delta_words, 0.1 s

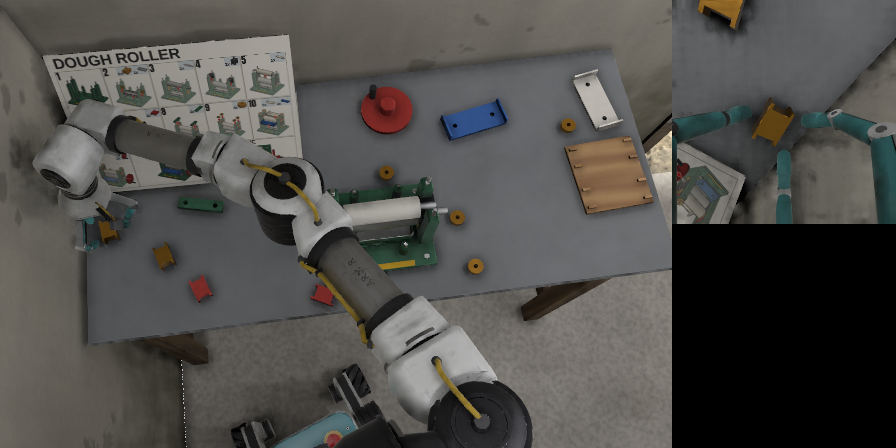R -460 1146 370, -18 98 -6, -93 -19 -31, 53, tips 0 -45 200, 23 13 199, -23 13 199. Base. Camera 1179, 0 95 31, 100 0 0

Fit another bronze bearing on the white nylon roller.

R down 11 tipaway 0 close 1t500499500i500500500m500500500 B500500500
